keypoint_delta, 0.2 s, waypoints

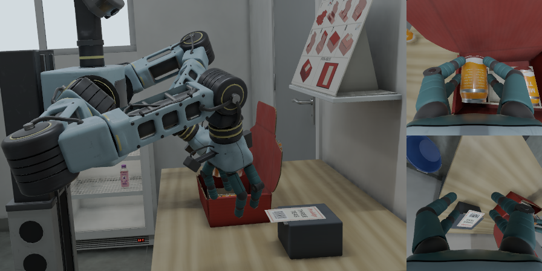R 43 282 865, 7 95 31, -58 -21 78, 58, tips 19 -37 131, 19 37 131, -19 37 131, -19 -37 131. L 59 308 1278, 73 64 22, 13 19 -97, 28, tips 19 22 131, 19 -22 131, -19 -30 132, -19 31 133. Base. Camera 433, -1 18 98, 100 5 0

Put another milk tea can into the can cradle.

R500500499498500504503502497t500500500i500500500m500500500r500500500 L487552491525466507520459514t500500500i500500500m500545479r500454479 B500500500
